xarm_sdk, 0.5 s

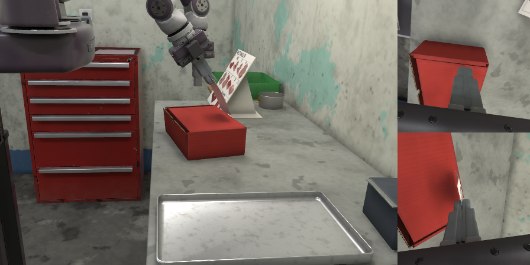R 443 -22 187, 58 4 -82, 81 6 58, 0. L 450 134 146, 0 -17 -98, 100 1 0, 0. Base. Camera 176 -943 358, 24 92 -32, 97 -24 3
right.set_servo_cartesian([442.7, -22.1, 186.8, 144.7, 0.4, 94.1])
right.set_gripper_position(2)
left.set_servo_cartesian([450.4, 133.7, 146.4, -179.8, 10.1, 90.6])
left.set_gripper_position(0)
base.move(0.0, 0.0, 0.0)

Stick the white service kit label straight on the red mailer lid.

right.set_servo_cartesian([442.4, -20.5, 172.5, 144.8, 0.2, 94.1])
right.set_gripper_position(0)
left.set_servo_cartesian([450.3, 134.1, 146.4, -179.8, 10.0, 90.6])
left.set_gripper_position(4)
base.move(-0.2, 0.0, 0.0)
